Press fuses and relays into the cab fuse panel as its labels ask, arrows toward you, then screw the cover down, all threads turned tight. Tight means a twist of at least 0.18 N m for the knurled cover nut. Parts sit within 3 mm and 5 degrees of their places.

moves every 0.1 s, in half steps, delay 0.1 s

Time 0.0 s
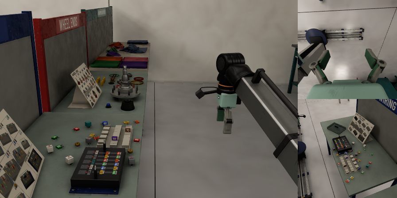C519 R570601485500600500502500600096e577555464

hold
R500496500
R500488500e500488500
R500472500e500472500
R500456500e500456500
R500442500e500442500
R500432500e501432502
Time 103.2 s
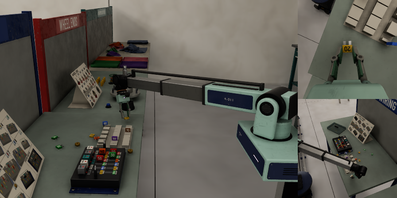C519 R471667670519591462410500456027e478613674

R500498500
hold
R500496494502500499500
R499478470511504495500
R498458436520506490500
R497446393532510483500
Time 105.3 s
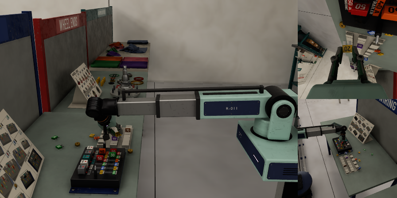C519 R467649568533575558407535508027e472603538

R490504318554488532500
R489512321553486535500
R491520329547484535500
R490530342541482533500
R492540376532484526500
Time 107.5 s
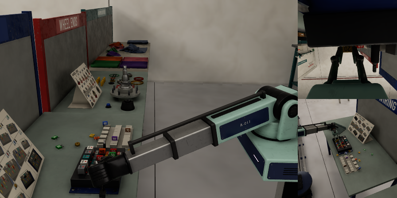C519 R464662518502541591400499502027e486632474

hold
R500506500
R500498500
hold
hold
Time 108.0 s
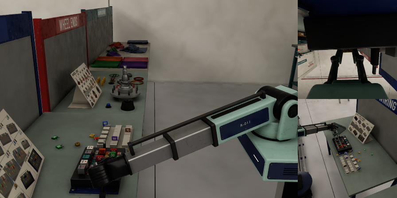C519 R464663518502541591400500502027e486633474

R500498500
hold
hold
R500498500500500500514
R500498500500500500510
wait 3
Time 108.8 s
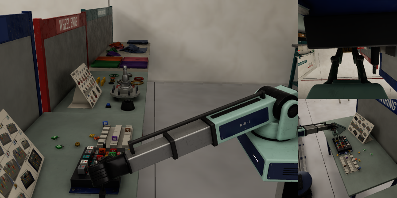C519 R464663518502543590400500502027e486632474

hold
hold
hold
R500490500
R500470500
R497448519495508509500
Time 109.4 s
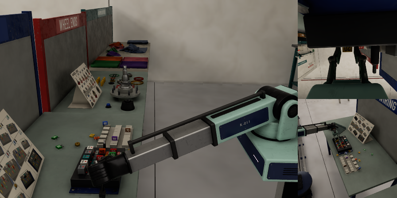C519 R464662518502543591400500502038e486632474

R492428555485522528500
R484426599476540547500
R479440634470556558500
R477458654468566565505
R474474664467574567500
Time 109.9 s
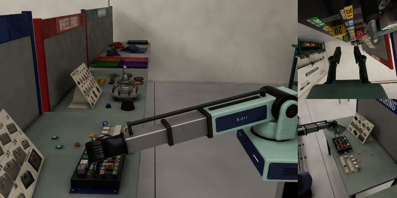C519 R462650530508553585404482520038e482616488

R474484668469578567500
R472490669470582564500
R472496669473584561500
R472498669475586560500
R473502671478588557500
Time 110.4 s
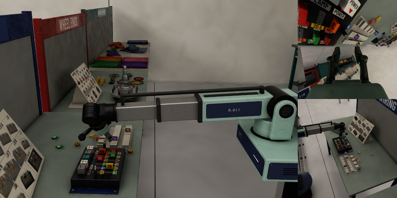C519 R456647562519575563444456570043e471602526

R473504671479590554500
R470508670478592552500
R470510670479592550500
R470514670478594546500
R470516670479594543500
